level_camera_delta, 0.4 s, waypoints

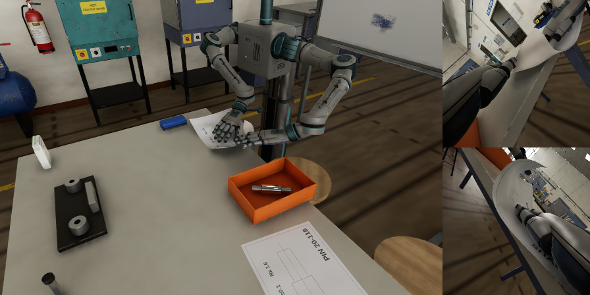R 28 656 955, -23 94 -24, -40 -32 -86, 26, tips 56 104 74, 27 140 92, 4 149 97, -17 142 93, -40 120 81. L 130 600 787, -37 93 -1, 92 36 -14, 27, tips 55 -103 75, 27 -140 92, 4 -150 97, -17 -142 92, -40 -120 81. Camera 1492, -1 59 81, 100 2 0

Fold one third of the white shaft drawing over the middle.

R499506501504499498484t499500500i501493507m501497504r500500500l500500500 L500501499500501500499t500500500i501501501m500500501r500500500l500501500
